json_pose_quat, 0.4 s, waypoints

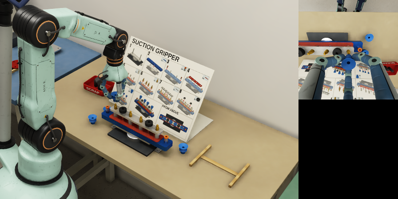R 293 63 1007, -1 0 -100, 24 97 0, 22, tips 0 -18 146, 17 10 146, -16 10 146. Base. Camera -428 -1112 1966, 49 65 -58, 81 -59 2
{"arm": {"position": [0.293, 0.063, 1.007], "rotation": [0.003, -0.122, -0.993, -0.001], "gripper": 0.022, "thumb": [0.000, -0.018, 0.146], "index": [0.017, 0.010, 0.146], "middle": [-0.016, 0.010, 0.146]}, "base": [0.000, 0.000, 0.000]}

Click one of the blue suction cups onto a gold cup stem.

{"arm": {"position": [0.291, 0.063, 1.004], "rotation": [0.003, -0.121, -0.993, 0.000], "gripper": 0.007, "thumb": [0.000, -0.007, 0.141], "index": [0.003, 0.002, 0.138], "middle": [-0.003, 0.002, 0.139]}}
